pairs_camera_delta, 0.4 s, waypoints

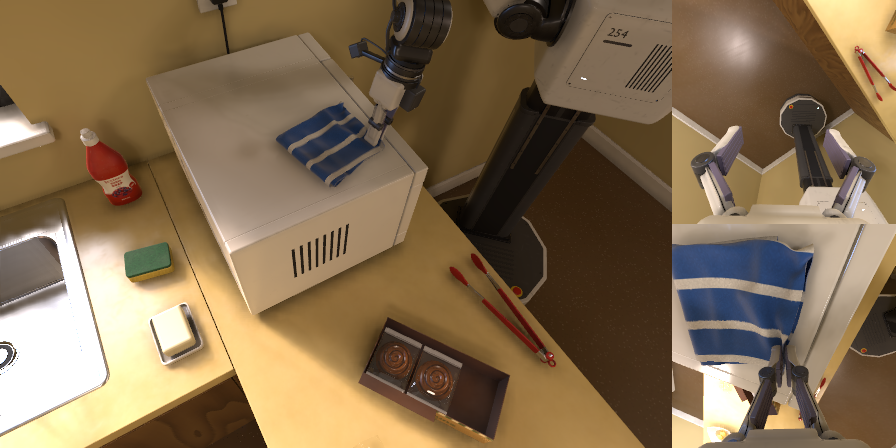R 73 -165 763, -24 59 77, 66 -49 58, 3. L 750 29 546, -4 55 84, -96 -24 12, 96. Camera 844, 4 -55 -84

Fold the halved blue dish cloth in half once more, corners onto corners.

R: position x=-1 y=-1 z=-4 grip=-1 | L: position x=+0 y=+0 z=+0 rotation rx=+0.0 ry=+0.0 rz=+0.0
